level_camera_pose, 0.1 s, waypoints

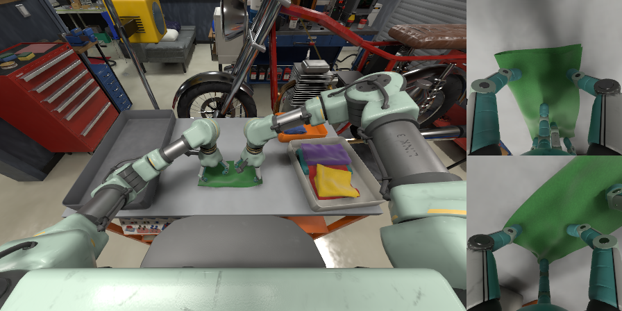R 76 582 367, 0 100 0, -39 -1 92, 81, tips 0 -48 147, 42 25 146, -42 24 147. L -88 582 365, 0 100 -1, -39 1 92, 81, tips 0 48 147, 42 -24 146, -42 -24 147. Base. Head 0 52. Camera 1490, 0 79 61, 100 0 0
R519646342500600500461499592081t500500500i500500500m500500500 L478646341500600499461501592081t500500500i500500500m500500500 B500500500 E500500

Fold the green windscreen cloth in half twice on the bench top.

R519646342500600500462500592081m499500500 Lm499500499 B500501500
